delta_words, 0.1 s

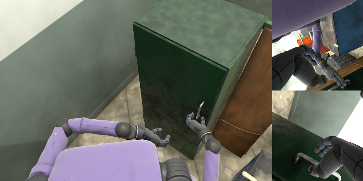R 230 1156 567, 32 31 90, -94 0 34, 38, tips 17 14 105, 26 67 107, 7 67 107. L 42 1066 440, 72 44 54, -60 -1 80, 39, tips 17 -13 105, 26 -67 106, 7 -67 106. Camera 2031, -7 84 55, 100 8 0

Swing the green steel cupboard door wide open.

R right 7 down 7 away 20 tipaway 0 open 1t500499500i500500500m500500500 L left 1 up 1 tipaway 0 open 1t500500500i500500500m500500500
